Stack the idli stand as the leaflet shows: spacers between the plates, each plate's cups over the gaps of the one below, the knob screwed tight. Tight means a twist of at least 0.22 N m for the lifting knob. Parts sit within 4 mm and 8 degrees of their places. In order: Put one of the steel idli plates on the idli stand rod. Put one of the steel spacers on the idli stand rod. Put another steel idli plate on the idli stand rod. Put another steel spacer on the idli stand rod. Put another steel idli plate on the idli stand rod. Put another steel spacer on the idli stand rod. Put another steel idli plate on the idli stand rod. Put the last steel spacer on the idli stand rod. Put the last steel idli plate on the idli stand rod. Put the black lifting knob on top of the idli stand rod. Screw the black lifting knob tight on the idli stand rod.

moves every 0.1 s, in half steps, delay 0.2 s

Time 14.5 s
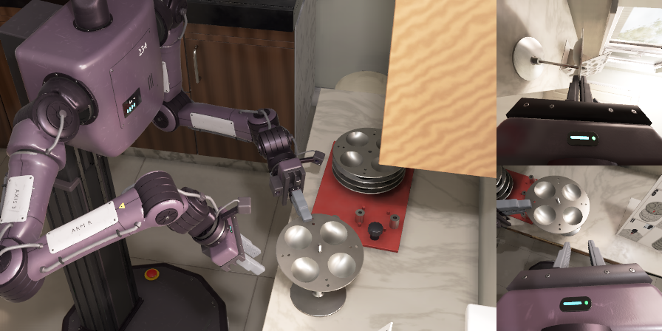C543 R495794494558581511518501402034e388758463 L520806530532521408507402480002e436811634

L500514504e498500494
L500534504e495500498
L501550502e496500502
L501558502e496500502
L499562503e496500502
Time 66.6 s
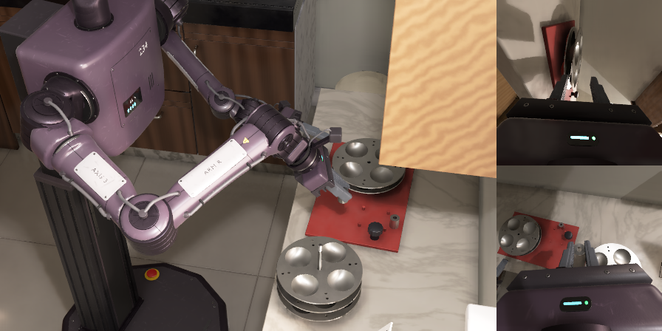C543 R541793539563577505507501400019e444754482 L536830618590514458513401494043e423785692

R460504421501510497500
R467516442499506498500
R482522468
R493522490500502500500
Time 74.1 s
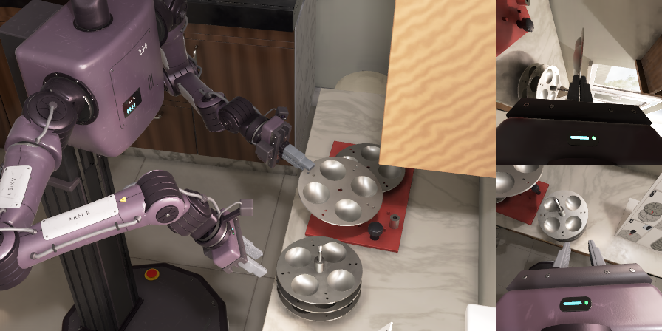C543 R495794493558581511518501402034e386745460 L522790552574520436514402486002e440807662

L463504413500510500500
L472518440500506500500
L484528468500504500500
L493528490e493500494
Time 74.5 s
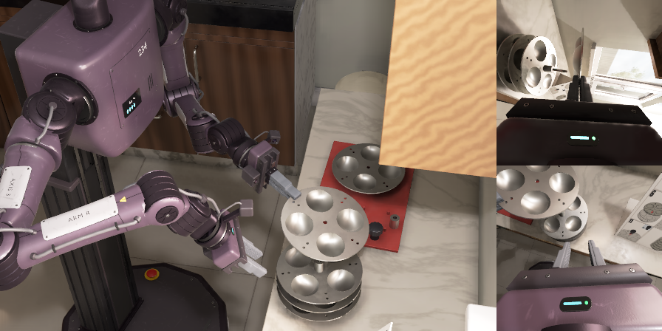C543 R495794493558581511518501402034e386745460 L514791531569520430514402485002e442811645

L499522503
L500512504
L499502503
hold
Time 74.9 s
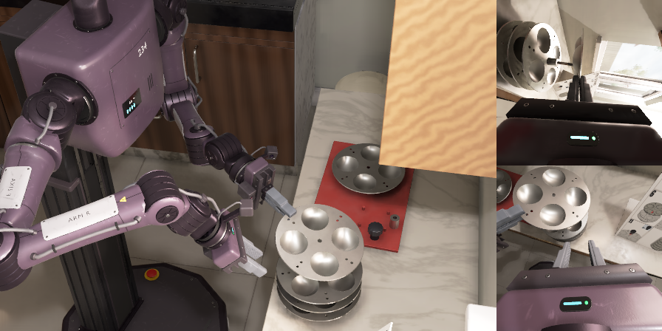C543 R495794493558581511518501402034e386745460 L512797526567521429514402484002e440811643

hold
hold
hold
R500498504 L500498504
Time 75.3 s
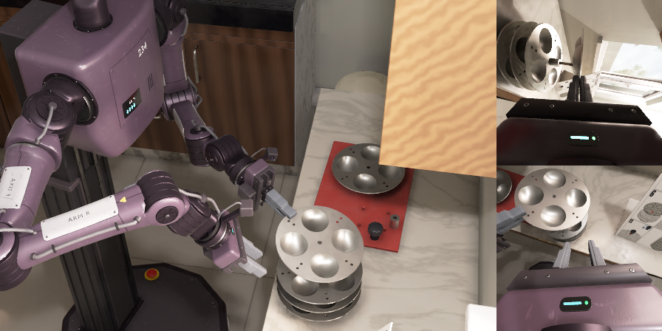C543 R495794493558581511518501402034e386745460 L512798526567521429514402484002e440811643

R500498506 L500498506
L500496506
hold
hold
hold
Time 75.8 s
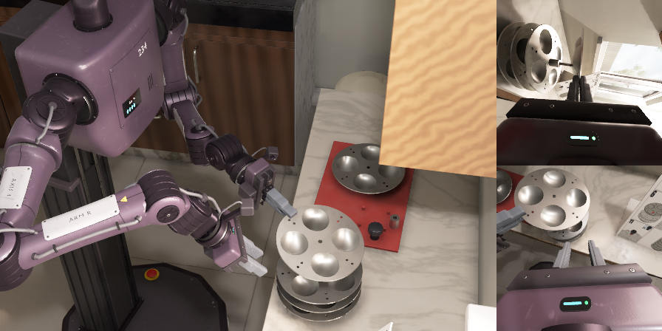C543 R496794494558581511518501402034e387746460 L512797527567521429514402484002e440811644

L499500503
L500502504
L500504504
L499504503
L497502503
L497500503
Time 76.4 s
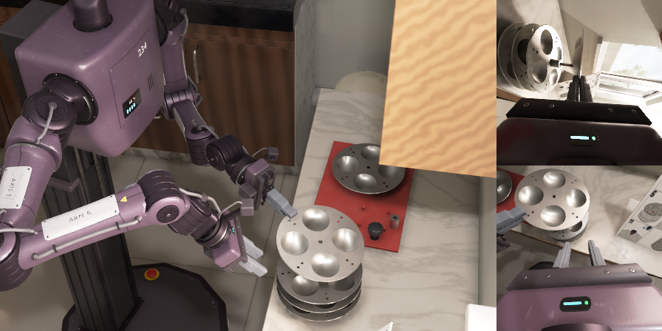C543 R496794493558581511518501402034e387746460 L512798527567521429514402484002e440811644

hold
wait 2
L499502503
L499506503
L499508503
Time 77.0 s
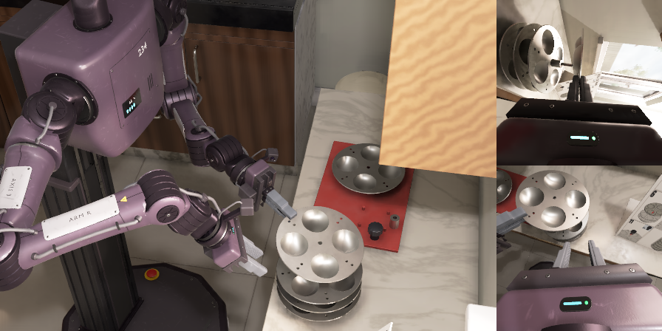C543 R496794493558581511518501402034e387746460 L512799527567521429514402484002e440811644

L499508503
L501508502
L501508502
L501508502
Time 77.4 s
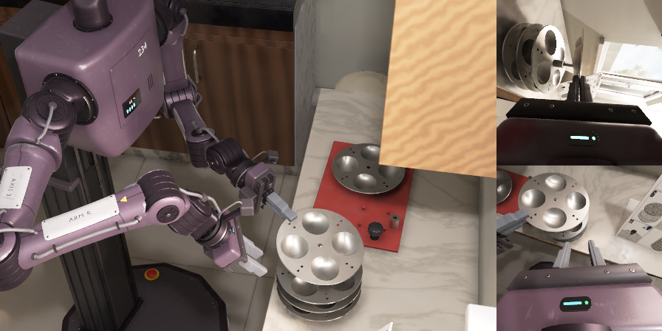C543 R496794493558581511518501402034e387746460 L512801527567521429514402484002e440811645

L499508503
L499508503
L498508501
L497508503
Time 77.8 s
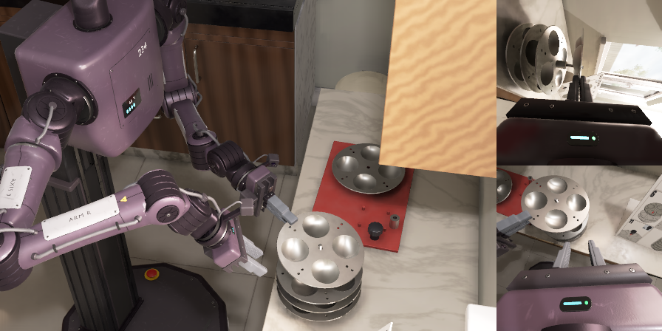C543 R496794494558581511518501402034e387746460 L512803527567521429514402484002e440811645

L497508503498500501500
hold
hold
hold
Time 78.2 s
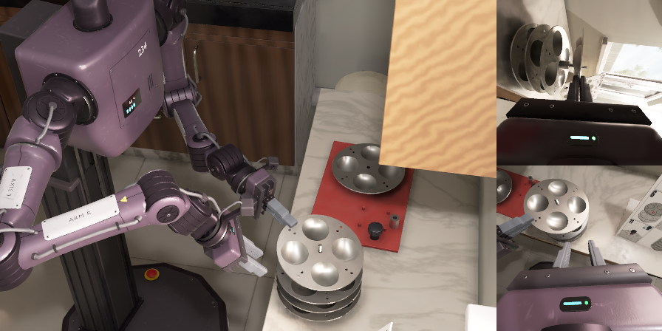C543 R496794493558581511518501402034e387746460 L512805527567521429514402484002e440811646

L497508503493500494500
L497520503488500488500
L498530505486500487500
L498532505486500487516
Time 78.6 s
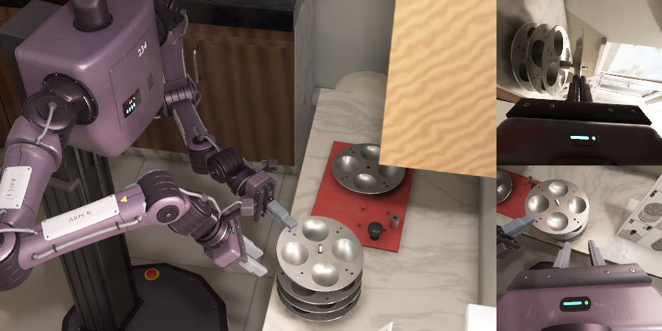C543 R496794493558581511518501402034e387746460 L512806527568519429513402487002e440811646

L498528505492500491500
L500518504497500497520
L500508504
L499502503
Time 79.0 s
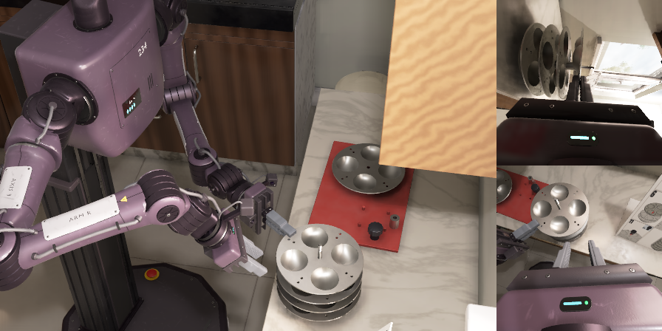C543 R496794493558581511518501402034e387746460 L512814527569506428504400495011e439810649

hold
hold
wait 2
L485498517
L472496536500500500504
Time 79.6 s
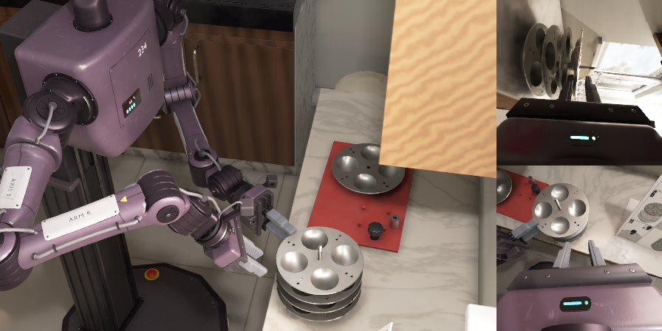C543 R496794493558581511518501402034e387746460 L512815527569506428504400496022e439810649

L472498562500502500500
R500498506 L482498581500502500513
R515498520499498498500 L505500594503502501500
R534500535 L521502595503502503516
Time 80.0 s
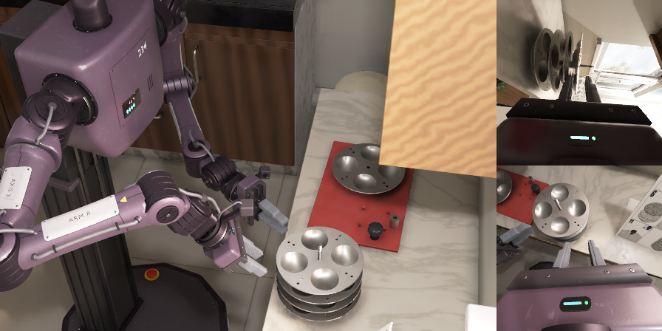C543 R496794493558581511518501402034e387746460 L507814537568506427504400495022e437809657

R556504557501498497500 L530506596504502505500
R572506572500496496500 L530508598503502503507
R578504578500496494500 L529508599503502503500
R578502578501496493500 L526508598503504503505
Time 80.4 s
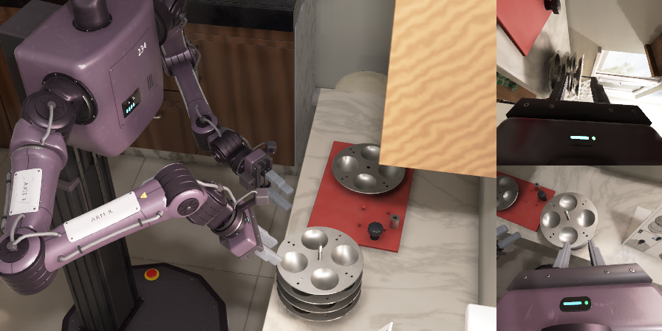C543 R505795503559579513520501402034e396750460 L512815558567510426507401492050e439800677

R575504579502496495500 L528510597503502503500
R573506580500496496500 L530514596503502503504
R574504577500496494500 L531516593
R577502574501496493500 L534518592503502501500e516436539
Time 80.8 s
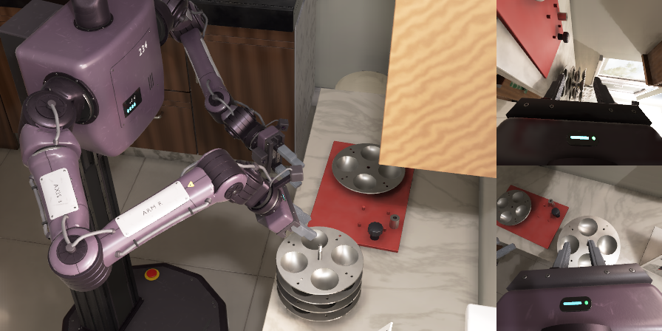C543 R523797520562577516523501403034e418756466 L518818579565514425509401489060e443785694

R576510572502496495500 L537520593503502503500
R579516573502496495500 L537522593
R580522571502498495500 L539524592503500501500
R577528565500498496500 L542526589503500501504
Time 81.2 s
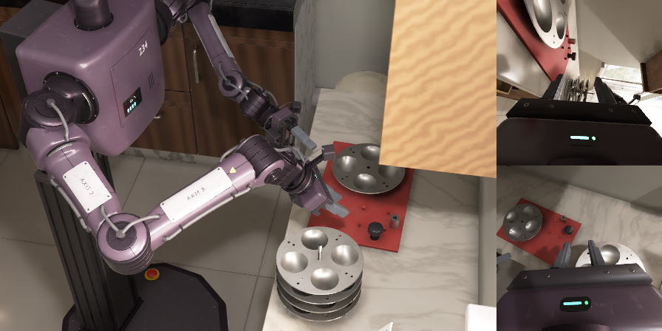C543 R540799537564575518526501404034e436759477 L527822600563517424511401487060e448769704

R575538559500498496500 L541528587503502501500
R573546556500498496500 L538528584503502503500
R572552552500498496500 L536526576
R568556547 L535520561503500501497
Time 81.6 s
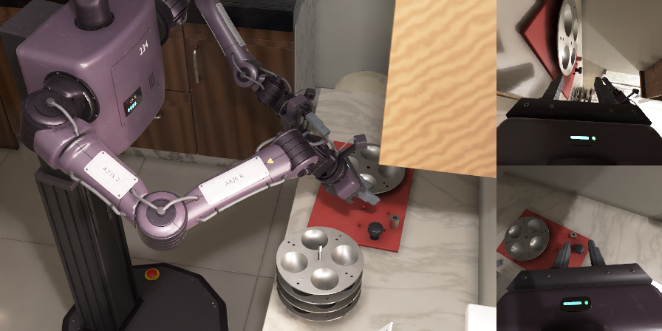C543 R558807551565573520528501404034e450760491 L536829620562519424512402485061e451761707

R554566536500500496500 L529512527
R537572521 L520502496
R516562506501500497500 L510498487502500499507
R501542497
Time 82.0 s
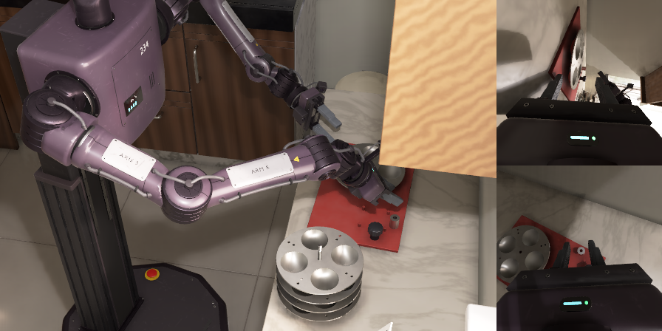C543 R572821562566572520529500404034e459762509 L544833630561521424513402484064e453761707

R496522495
hold
hold
hold
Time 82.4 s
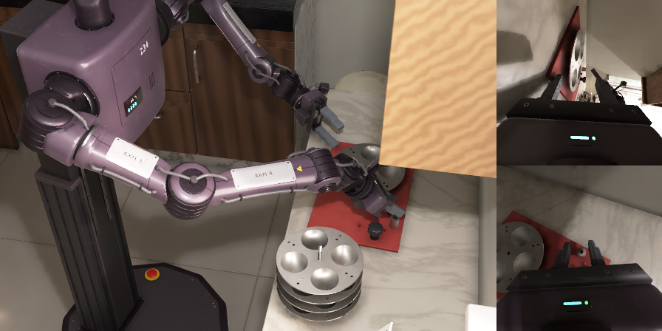C543 R574829562567572520529500404034e460765515 L544833629561521424513402483064e453762706

hold
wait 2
R497498497
R496496495 L496496495
R495496493
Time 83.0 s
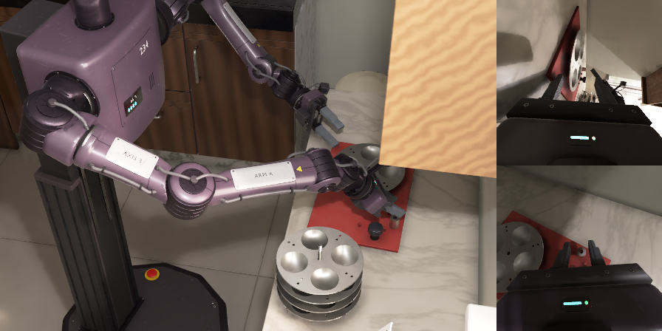C543 R574829562567572520529500404034e460765515 L545833629561521424513402483061e453762706

L495498498
hold
hold
R496500500
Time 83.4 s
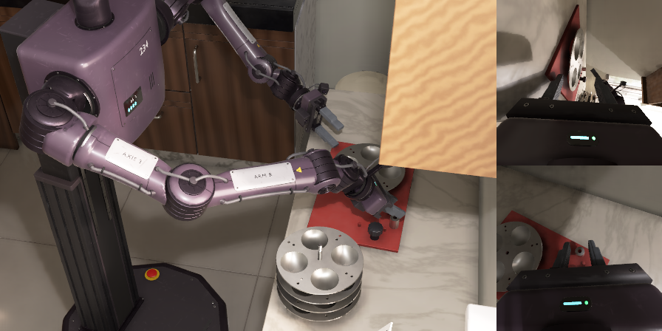C543 R574829561567572520529500404034e460765514 L544833628561521424513402483061e453762706

R497512499
R498524501
R498534501
R498538501500500500472
R498530501
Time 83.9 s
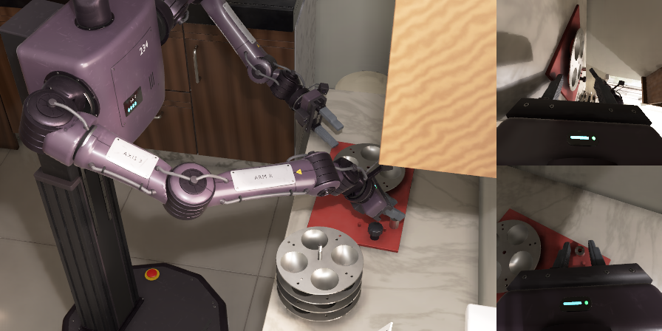C543 R574832561567572520529500404034e460766516 L544833628561521424513402483061e453762706

R497518499
hold
hold
R495502498500500500490
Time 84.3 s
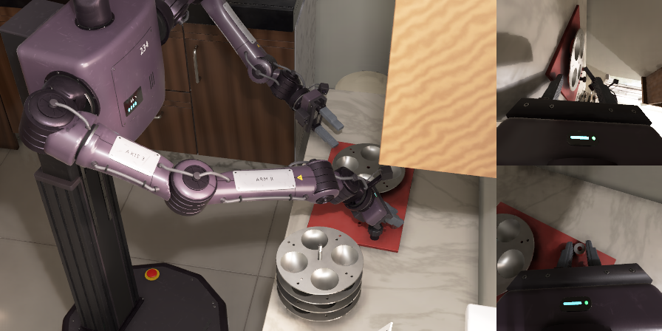C543 R574838562567572520529500404024e460768520 L544833628561521424513402483061e453762706

R495502498500500500490
R495502498500500500490
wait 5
R497482499
R496460500
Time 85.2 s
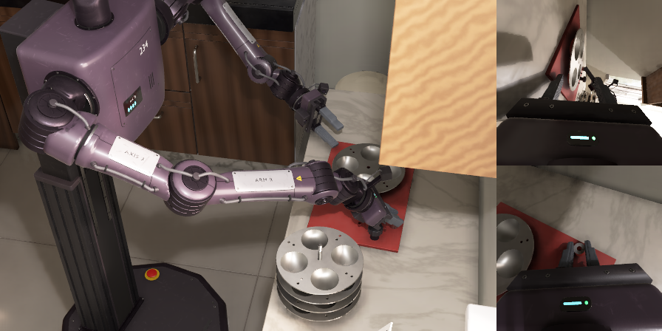C543 R575839562567571521529500404021e460768520 L544833628561521424513402483061e453762706

R492432497500502500500
R486416493500504500500
R483404485502506499500
R483398479501508497500
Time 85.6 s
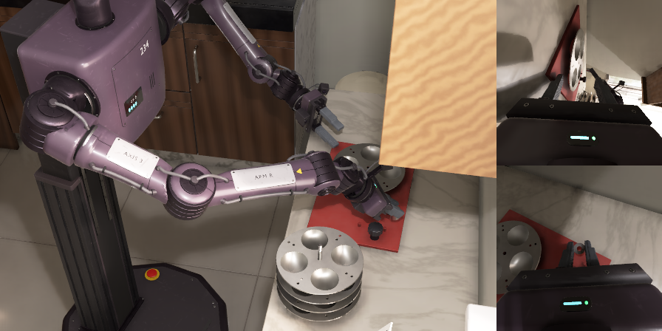C543 R574831562567571520528500404021e460766515 L544833628561521424513402483061e453762706

R478400474499510498500
R470408469500512500500
R461418458502512499500
R452428449501512497500
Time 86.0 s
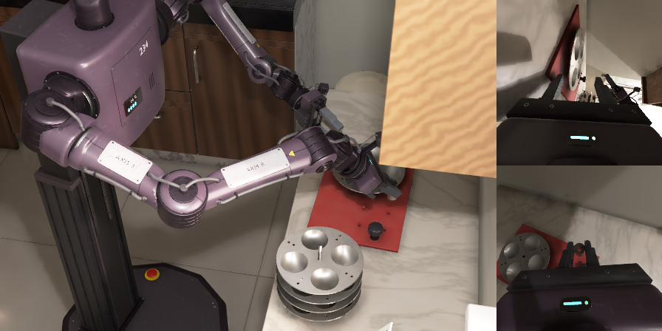C543 R570807557569570515521500402021e458760504 L544833628561521424513402483061e453762706

R439444439499512498500e464504446
R430462432499512498500e454512443
R426478427502512499500e446510440
R425490425502510499500
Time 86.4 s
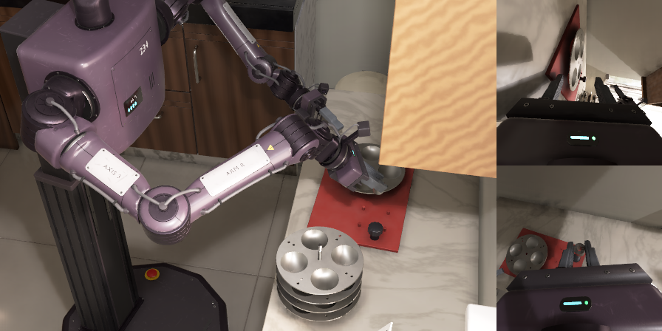C543 R560794547571569510514500401021e452758492 L544833628561521424513402483061e453762706

R428496426500510500500
R428498426500510500500
R428498426499510498500
R427500429501510497500
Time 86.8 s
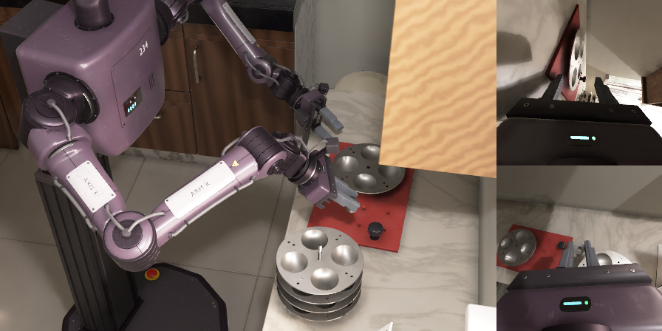C543 R543791529573568503504500400021e438760479 L544833628561521424513402483061e453762706

R438508440502510499500
R453518455
R474522479500502500500
R491520495
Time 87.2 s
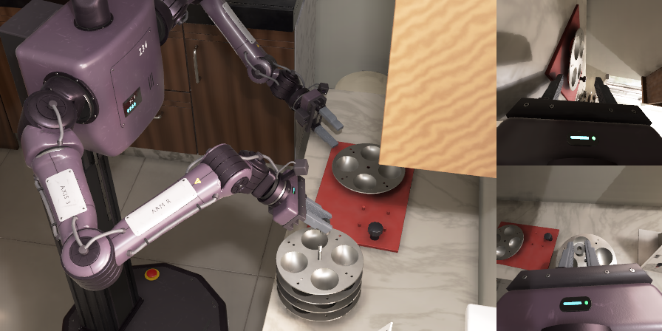C543 R529792515574567499497501400021e422760469 L544833628561521424513402483061e453762706

R498514501
hold
hold
hold
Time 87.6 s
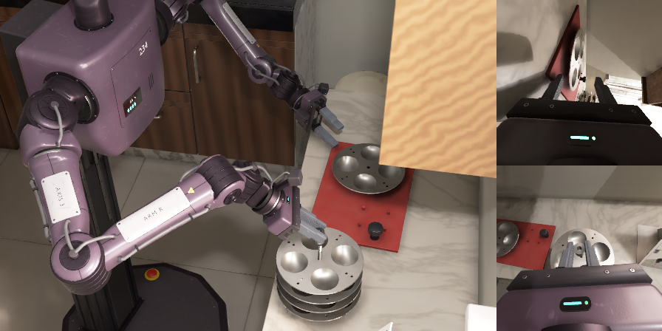C543 R527796513574567498497501400021e417761467 L544833628561521424513402483061e453762706

R497500497
R499502498
R501506497
R502506499
R500504500
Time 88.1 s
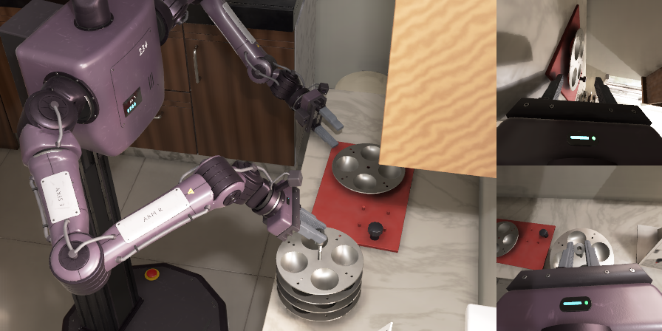C543 R527796513574567498497501400021e417761467 L544833628561521424513402483061e453762706

R497502499
hold
hold
hold
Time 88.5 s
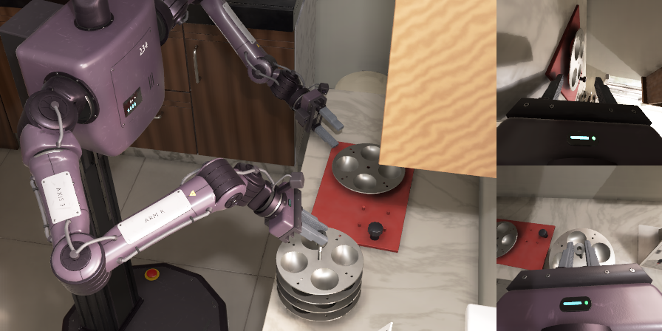C543 R528797513574567498497501400021e417761468 L544833628561521424513402483061e453762706

hold
hold
R498498501
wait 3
R497502499 L498498496
R497506499 L501498493
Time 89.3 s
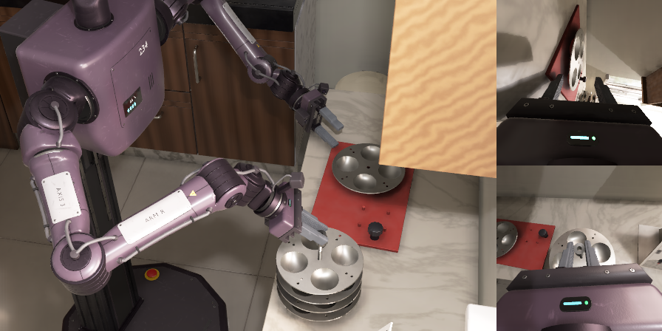C543 R528797513574567498497501400021e417762468 L544833628561521424513402483061e453762706

R497508497 L503500492
R497508497 L503500492
R497510497 L503498492
R497516497 L503500492
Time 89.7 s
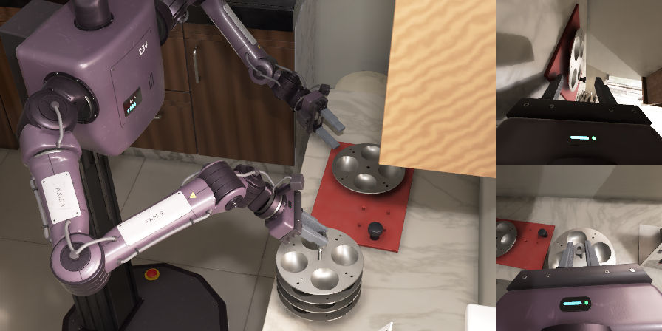C543 R528798513574567498497501400021e416762468 L545833627561521424513402483061e454763706

R497520497 L505500491
R499500498 L498498501
hold
L496498502
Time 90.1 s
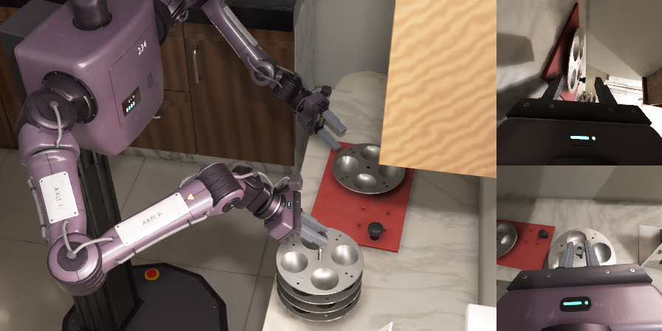C543 R528798513575566498497501400021e416762468 L546833626561521424513402483061e454765705

hold
hold
hold
R495500498
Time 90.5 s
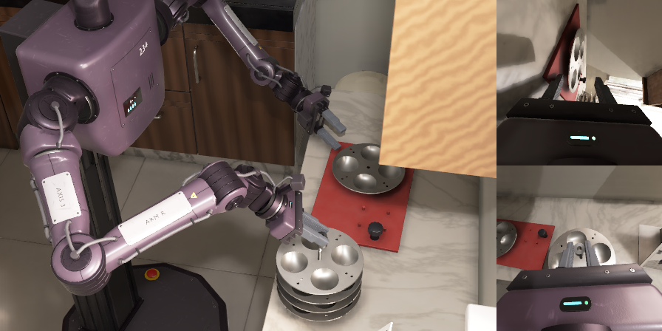C543 R528798513574567498497501400021e417762468 L546833626561521424513402483061e454764705

R493498499
R493498499
R496498500
R496500500
R496506500
